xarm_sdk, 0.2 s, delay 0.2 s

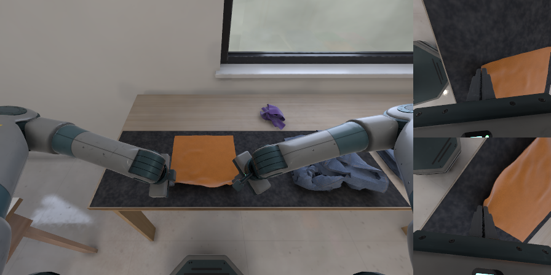R 444 -117 35, 26 17 -95, 81 49 31, 2. L 440 139 35, 30 -3 -95, 95 1 30, 2. Base. Head 0 49. Camera 133 0 655, 66 0 -75, 0 -100 0
right.set_servo_cartesian([443.6, -116.9, 34.8, 162.1, -0.6, 121.5])
right.set_gripper_position(15)
left.set_servo_cartesian([439.7, 139.0, 34.7, 162.6, 1.9, 89.8])
left.set_gripper_position(12)
base.move(0.0, 0.0, 0.0)
head.move(0.0, 48.8)

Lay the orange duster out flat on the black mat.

right.set_servo_cartesian([437.9, -116.8, 27.9, 161.9, 0.3, 122.2])
right.set_gripper_position(0)
left.set_servo_cartesian([434.6, 139.7, 29.2, 162.2, 2.1, 89.8])
left.set_gripper_position(0)
